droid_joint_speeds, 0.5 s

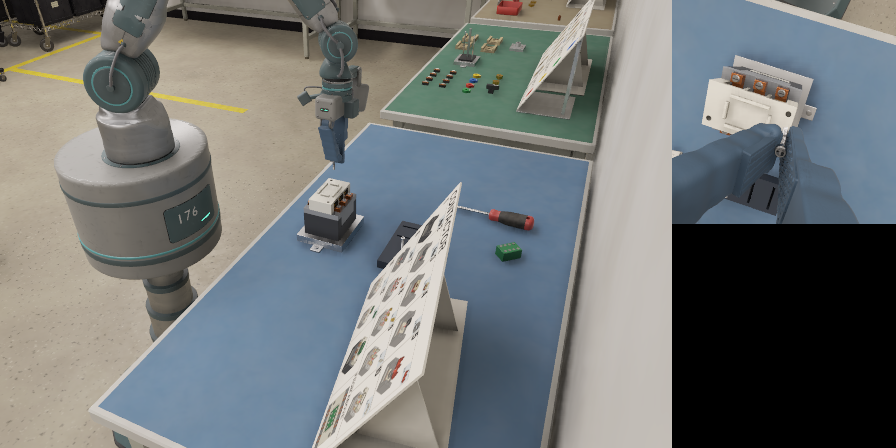R joints -30 25 120 -10 37 31, 432 204 167, 3 -11 -99, -13 99 -11, 4. Torso joints 270. Base. Camera 1017 -691 732, -45 69 -57, 84 54 -2

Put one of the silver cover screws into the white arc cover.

[-0.01, 0.05, 0.03, -0.02, -0.08, 0.04, 1.00, 0.000, 0.000, 0.000, 0.000]
